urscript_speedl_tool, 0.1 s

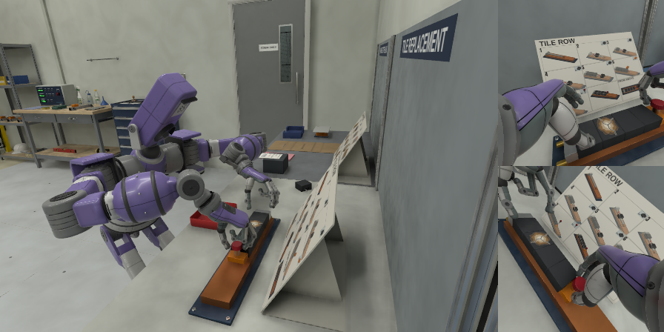R -58 479 679, -1 100 0, 100 1 6, 33, tips 14 23 124, 23 70 125, 6 71 125, -10 40 64. L 17 460 866, 0 85 -53, -92 21 33, 68, tips 15 -5 124, 24 -88 126, 6 -88 125, -10 -40 66. Base. Camera 561, -2 35 94, 100 5 0

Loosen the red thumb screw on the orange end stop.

speedl(in_tool([0.000, 0.000, 0.000, 0.01, 0.01, 1.94]), a=5) # right
rq_move(169) # right
set_thumb([0.000, 0.000, 0.000]) # right
set_index([0.000, 0.000, 0.000]) # right
set_middle([0.000, 0.000, 0.000]) # right
set_ring([0.000, 0.000, 0.000]) # right
speedl(in_tool([0.000, 0.000, 0.000, 0.00, 0.00, 0.00]), a=5) # left
rq_move(74) # left
set_thumb([0.000, 0.000, 0.000]) # left
set_index([0.000, 0.000, 0.000]) # left
set_middle([0.000, 0.000, 0.000]) # left
set_ring([0.000, 0.000, 0.000]) # left
set_base([0.000, 0.000, 0.00])
